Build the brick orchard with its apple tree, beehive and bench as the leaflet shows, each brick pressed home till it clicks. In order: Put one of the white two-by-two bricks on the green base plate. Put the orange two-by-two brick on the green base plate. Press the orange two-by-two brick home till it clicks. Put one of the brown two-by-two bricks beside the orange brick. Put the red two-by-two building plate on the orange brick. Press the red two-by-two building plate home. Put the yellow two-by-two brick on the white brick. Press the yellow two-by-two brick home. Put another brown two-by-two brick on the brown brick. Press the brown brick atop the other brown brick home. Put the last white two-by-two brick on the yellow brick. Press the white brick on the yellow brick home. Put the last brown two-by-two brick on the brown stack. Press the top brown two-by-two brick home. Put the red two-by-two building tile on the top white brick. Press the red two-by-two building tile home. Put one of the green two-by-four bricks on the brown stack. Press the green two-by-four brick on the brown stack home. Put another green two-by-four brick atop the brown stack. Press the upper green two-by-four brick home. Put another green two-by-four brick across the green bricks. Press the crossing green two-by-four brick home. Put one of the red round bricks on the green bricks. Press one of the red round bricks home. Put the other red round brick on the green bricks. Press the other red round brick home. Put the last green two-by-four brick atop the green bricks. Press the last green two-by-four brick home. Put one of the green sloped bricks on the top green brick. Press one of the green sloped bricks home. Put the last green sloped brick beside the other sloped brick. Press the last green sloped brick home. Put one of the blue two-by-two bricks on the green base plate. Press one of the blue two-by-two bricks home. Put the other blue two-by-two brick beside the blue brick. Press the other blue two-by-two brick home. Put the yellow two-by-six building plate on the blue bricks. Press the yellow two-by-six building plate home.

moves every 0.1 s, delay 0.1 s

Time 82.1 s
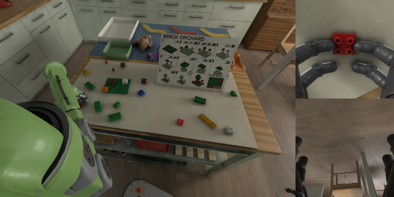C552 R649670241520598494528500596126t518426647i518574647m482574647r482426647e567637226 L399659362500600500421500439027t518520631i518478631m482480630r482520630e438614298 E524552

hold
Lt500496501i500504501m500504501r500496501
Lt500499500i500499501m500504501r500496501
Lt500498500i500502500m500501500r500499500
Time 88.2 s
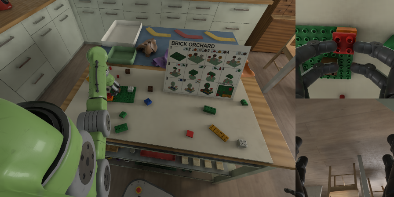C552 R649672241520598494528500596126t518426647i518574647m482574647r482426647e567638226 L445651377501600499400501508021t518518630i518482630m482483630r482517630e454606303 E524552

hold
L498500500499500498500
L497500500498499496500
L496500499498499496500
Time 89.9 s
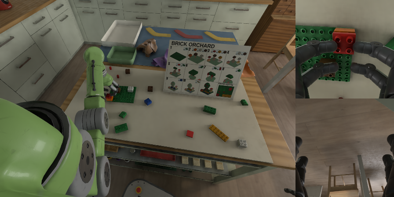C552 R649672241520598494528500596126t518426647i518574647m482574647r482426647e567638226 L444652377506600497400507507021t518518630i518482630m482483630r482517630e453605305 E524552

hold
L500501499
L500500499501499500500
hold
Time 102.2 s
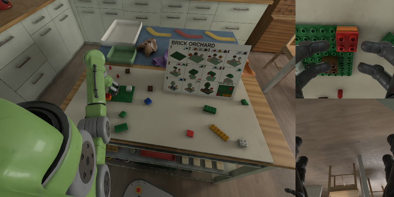C552 R649671241520598494528500596126t518426647i518574647m482574647r482426647e567638226 L443650378501600509401500511041t519529631i518472631m482472631r482529630e454610299 E524552

L505496497495541501500i500505500m500505500
L505498497495551502500t500497500i500504500m500504500r500495500
L504499496495549503500i500505500m500505500r500495500e502496507
L502499497497531502500t500498500i500505500m500505500r500495500e502495503
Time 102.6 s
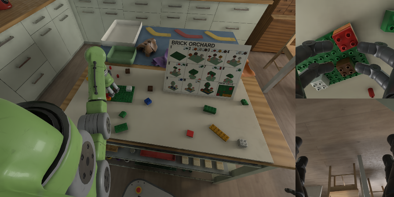C552 R649672241520598494528500596126t518426647i518574647m482574647r482426647e567638226 L445650376500600501428500569030t518523630i518477631m482477631r482523630e454609303 E524552

L500499498499512501500t500497500i500505500m500505500r500495500
Lt500497500i500505500m500505500r500496500
Lt500497500i500505500m500505500r500496500
Lt500496500i500505500m500505500r500496500
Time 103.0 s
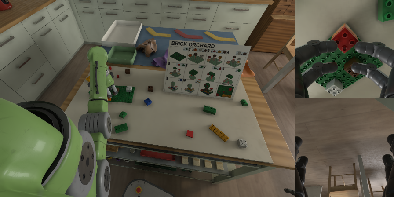C552 R649672241520598494528500596126t518426647i518574647m482574647r482426647e567638226 L445650376500600500436500577021t518520630i518483631m482484631r482517630e455608303 E524552

Lt500496500i500505500m500505500r500496500
Lt500496500i500505500m500505500r500496500
Lt500496500i500505500m500505500r500496500
Lt500496500i500505500m500505500r500496500
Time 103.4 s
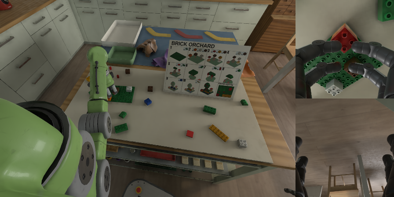C552 R649672241520598494528500596126t518426647i518574647m482574647r482426647e567638226 L445650376500600500436500577010t518515630i518489631m482489631r482513630e455608303 E524552

Lt500496500i500505500m500505500r500496500
Lt500496500i500505500m500505500r500495500
Lt500496500i500504500r500495500
Lt500495500r500495500
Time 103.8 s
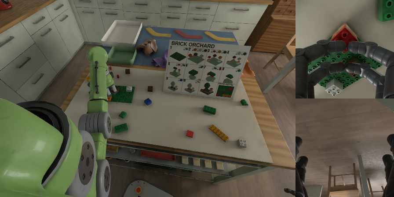C552 R649672241520598494528500596126t518426647i518574647m482574647r482426647e567638226 L445650376500600500436500576000t518510631i518495631m482494631r482508631e455608303 E524552

Lt500495500r500496500
L500501499t500495500
L500504499t500499499i500504498m500505498r500496498
L500507499t500497497i500507496m500508496r500493496
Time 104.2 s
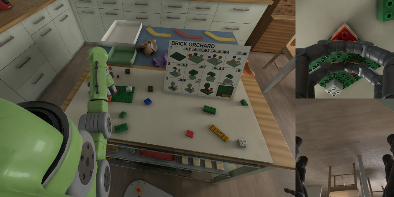C552 R649672241520598494528500596126t518426647i518574647m482574647r482426647e567638226 L445651376500600500436500576000t518507632i518494632m482494632r482507632e455609303 E524552

L500508499t500496496i500508495m500509495r500492495
L500509499
L500511498
hold
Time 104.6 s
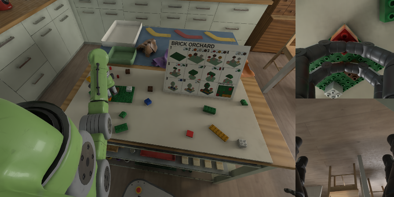C552 R649672241520598495528500596126t518426647i518574647m482574647r482426647e567638227 L445653377499600500436499576000t518507629i518496630m482495631r482506631e455610303 E524552

hold
L500501499t500495499i500508497m500509495r500491495
L500495499t500494498i500510495m500511493r500489493
L500491499t500493497r500488493
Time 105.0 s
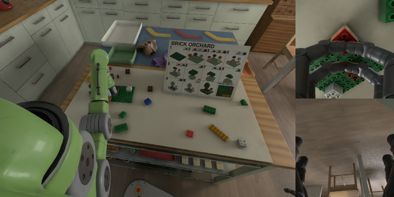C552 R649672241520598494528500596126t518426647i518574647m482574647r482426647e567638226 L445652376499600500436500577000t518507630i518496630m482495631r482506631e455610303 E524552

L499489498
L499489498i500511493
L500489499
L500493499
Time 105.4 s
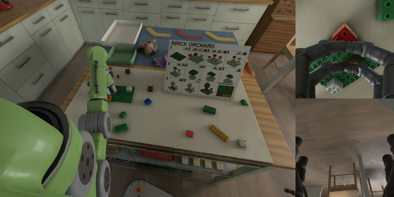C552 R649672241520598495528500596126t518426647i518574647m482574647r482426647e567638226 L445648376499600500435500576000t518507630i518496630m482495631r482506631e455607303 E524552

hold
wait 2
Li500510494r500489494
Lt500501504i500502503m500503502r500497502
Lt500523517i500479517m500479516r500521516
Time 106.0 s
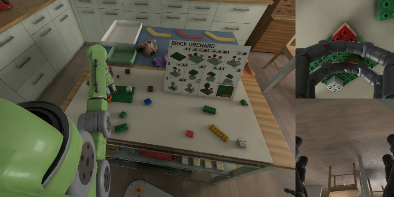C552 R649672241520598494528500596126t518426647i518574647m482574647r482426647e567638226 L445648376500600500436500576000t518507631i518496631m482495632r482506632e455607303 E524552

Lt500546520i500454519m500458519r500543519
Lt501557511i500440512m500444512r500561511
Lt501541500i500453501m500454501r500549501
Lt500521496i500474496
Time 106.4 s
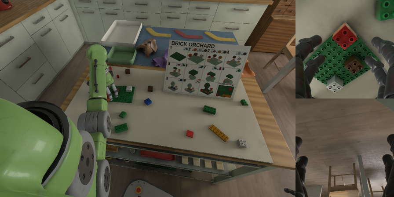C552 R649672241520598494528500596126t518426647i518574647m482574647r482426647e567638226 L445648376500600500436500576109t519564649i518440650m482442650r482562650e455607303 E524552

Lt500510497i500486496m500484496r500512497
Li500493498
hold
Lt500502500
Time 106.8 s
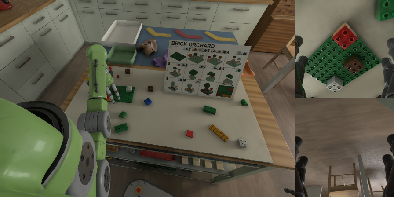C552 R649672241520598494528500596126t518426647i518574647m482574647r482426647e567638226 L445648376500600500436500576126t518574646i518427647m482427647r482574647e455607303 E524552

L499499500t500494500i500503500m500503500r500497500
L496496503501499499500t500486500i500509500m500509500r500492500
L492493507502499498500t500488500i500512500m500512500r500489500
L484488516503498496500t500491500i500511500m500511500r500490500
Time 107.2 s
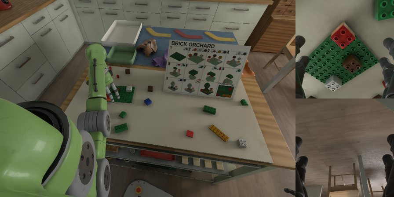C552 R649672241520598494528500596126t518426647i518574647m482574647r482426647e567638226 L443646378501600501435500576111t518562647i518435647m482435647r482566647e454606304 E524552

L477484525505496494500t500494500i500511500m500511500r500490499
L470482534507494493500i500511500m500511500r500490500
L465484539509494492500t500496500i500511500m500511500r500490500
L460488540509493492500t500494500i500511500m500511500r500489500
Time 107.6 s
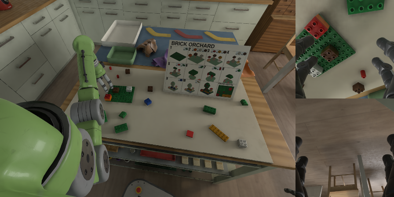C552 R649672241520598495528500596126t518426647i518574647m482574647r482426647e567638226 L434641389509599508430501572094t518556647i518447647m482447647r482555647e448602311 E524552

L458494540510492492500t500493500i500511500m500512500r500489500
L456500538510492492500t500492500i500511500m500512500r500489500
L455506535510492493500t500492500i500512500m500512500r500489500
L458512530510492495500t500492500i500512500m500511500r500489500
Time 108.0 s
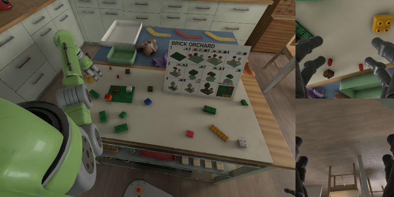C552 R649672241520598495528500596126t518426647i518574647m482574647r482426647e567638226 L414640408521595522423502563069t518547647i518462647m482463647r482540647e432594325 E524552

L464516524509493496500t500491500i500505500m500505500r500490500
L476514516507495497500t500491500i500505500m500504500r500495500
L486510508505496499500t500489500r500496500
L495506502t500497500i500508499m500507499r500493499
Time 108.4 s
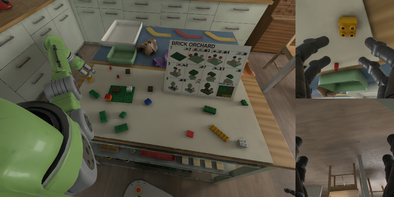C552 R649672241520598494528500596126t518426647i518574647m482574647r482426647e567638226 L404646416524592532418502558050t518535647i518469647m482469647r482532647e425591328 E524552

Lt500498500i500501500m500501500r500498500
L500499499t500498499i500501499m500502499r500498499
Lt500496500i500497500m500498500r500502500
L500500499501500500500t500497500i500498500
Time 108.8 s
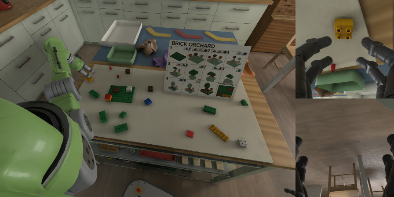C552 R649672241520598494528500596126t518426647i518574647m482574647r482426647e567638226 L403646417523592533418500557045t518532646i518472646m482472646r482528646e425592328 E524552

L502503500
L504508501
L505513501
L503515500
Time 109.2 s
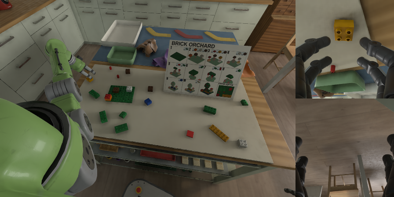C552 R649672241520598494528500596126t518426647i518574647m482574647r482426647e567638226 L404650417523591533418500557044t518530647i518470647m482470646r482530647e425594328 E524552

L501513499
L500508499
L500503499
hold
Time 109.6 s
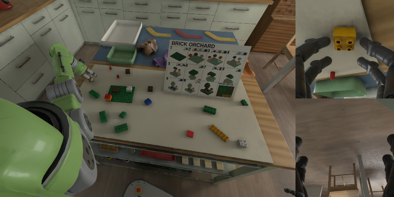C552 R649672241520598494528500596126t518426647i518574647m482574647r482426647e567638226 L404654417523591533418500557044t518530647i518470647m482470646r482530647e425595328 E524552

hold
Lt500497500i500503500m500502500r500497500
Lt500491500i500508500m500508500r500492500
Lt500488500i500512500m500512500r500488500
Lt500488500i500512500m500512500r500488500
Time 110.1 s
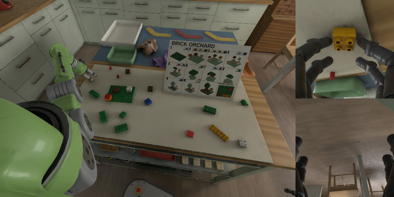C552 R649672241520598494528500596126t518426647i518574647m482574647r482426647e567638226 L404654417523591534418500557030t518522647i518476647m482477646r482523647e425595328 E524552

Lt500498499i500503499m500503499r500497499
Lt500495498i500508497m500504498r500495498
Lt500492496i500514494m500507496r500492496
Lm500508497
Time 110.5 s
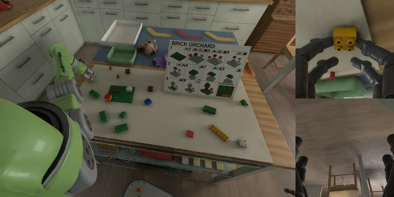C552 R649672241520598494528500596126t518426647i518574647m482574647r482426647e567638226 L404654417523591534418500557027t518521647i518478646m482484644r482515645e425595328 E524552

Lt500489496i500515495m500508497r500492497
Li500514496m500504499
hold
Lr500499500
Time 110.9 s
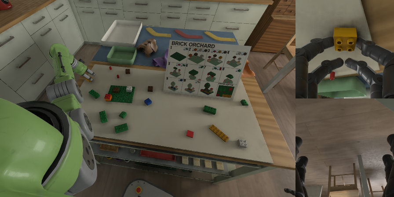C552 R649672241520598494528500596126t518426647i518574647m482574647r482426647e567638226 L404654417523591534418500557027t518521646i518478646m482491642r482508642e425595328 E524552

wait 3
L501499498
L502498498
hold
hold
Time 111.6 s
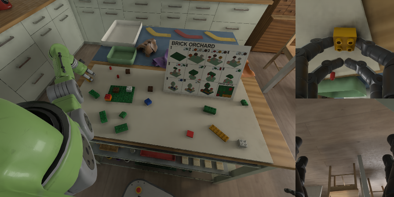C552 R649672241520598494528500596126t518426647i518574647m482574647r482426647e567638226 L405654417523591534418500557027t518521646i518478646m482491642r482508642e426595328 E524552

hold
L500493498
L503487498501499500500
L512478495501497500500
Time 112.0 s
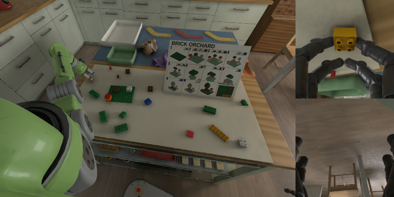C552 R649672241520598494528500596126t518426647i518574647m482574647r482426647e567638226 L405652417523591534417500556027t518521646i518478646m482491642r482508642e426595327 E524552

L525473490500494500500
L542474484499491500500
L556481479499488500500
L563486478499487499500
